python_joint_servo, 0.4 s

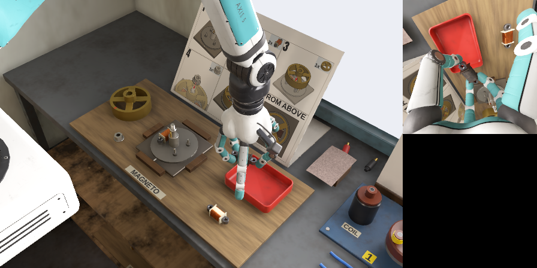R joints 9 51 105 -1 24 -116, 551 -76 102, -1 -1 -100, -31 95 0, 41, tips 0 -37 146, 106 -34 134, 12 20 146, -15 20 146, -106 -34 133. Torso joints 849. Camera 40 -462 817, 49 50 -71, 70 -71 -1
arm.servo_j([0.152, 0.889, 1.839, -0.014, 0.417, -2.030])
arm.gripper.move(0.041)
arm.move_thumb(0.000, -0.037, 0.146)
arm.move_index(0.106, -0.034, 0.134)
arm.move_middle(0.012, 0.020, 0.146)
arm.move_ring(-0.015, 0.020, 0.146)
arm.move_little(-0.106, -0.034, 0.133)
torso.move(0.849)

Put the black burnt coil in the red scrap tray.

arm.servo_j([0.211, 0.949, 1.778, 0.003, 0.415, -1.867])
arm.gripper.move(0.025)
arm.move_thumb(0.000, -0.030, 0.144)
arm.move_index(0.106, -0.035, 0.134)
arm.move_middle(0.007, 0.014, 0.143)
arm.move_ring(-0.010, 0.017, 0.145)
